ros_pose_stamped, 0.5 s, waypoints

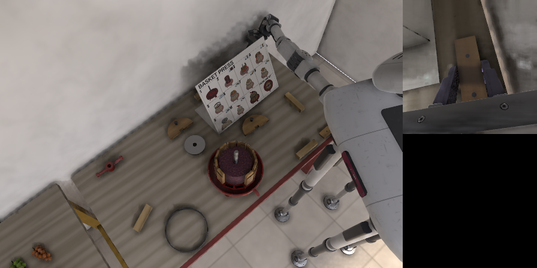R 871 232 741, -30 64 -71, 90 43 0, 35. Base. Camera -218 624 2147, 44 -3 -90, -22 -97 -8
pose: {position: {x: 0.8710, y: 0.2324, z: 0.7405}, orientation: {x: -0.493, y: -0.781, z: -0.206, w: 0.323}}
gripper: {position: 0.0352}
base: {forward: 0.0000, left: 0.0000, turn_left: 0.000}

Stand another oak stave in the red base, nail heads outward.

pose: {position: {x: 0.8703, y: 0.2317, z: 0.9356}, orientation: {x: -0.492, y: -0.781, z: -0.206, w: 0.323}}
gripper: {position: 0.0292}
